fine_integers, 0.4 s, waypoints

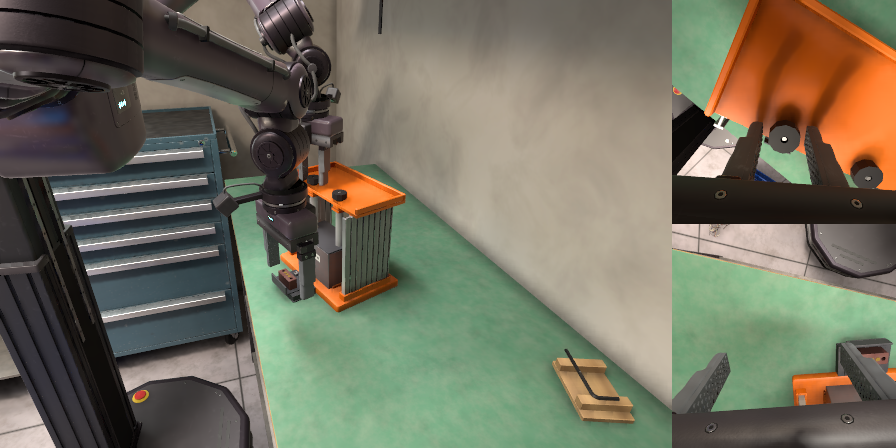R 391 -234 953, 0 0 -100, -43 90 0, 100. L 458 -20 1035, 0 0 -100, 75 -67 0, 37. Base. Camera 373 -787 1329, 15 87 -46, 99 -17 0
39131,-23432,95304,-6884,30619,-36,9978,45843,-2037,103455,-28641,-12822,-9,3736,0,0,0

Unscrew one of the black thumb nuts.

39062,-23501,95284,-6884,30619,-54,9978,45811,-2011,103445,-31337,799,-28,3736,-14,-6,3
